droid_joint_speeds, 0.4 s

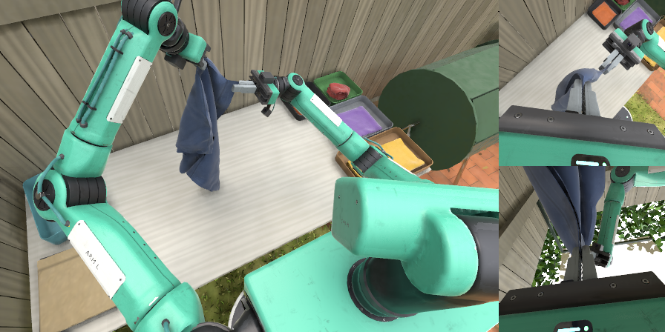R joints 44 25 -31 90 139 -53 108, 644 -52 538, 2 94 35, -100 2 0, 3. L joints 91 23 -53 89 83 -95 9, 655 38 636, 32 -44 -84, -81 -58 0, 3. Torso joints 811. Base. Camera 90 186 1067, 47 -25 -85, -44 -90 2

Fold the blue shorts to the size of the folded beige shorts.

[0.00, 0.00, 0.00, 0.00, 0.00, 0.00, 0.00, 0.99, 0.00, -0.01, 0.00, 0.00, 0.00, 0.00, 0.00, 1.00, 0.000, 0.000, -0.001, -0.002]
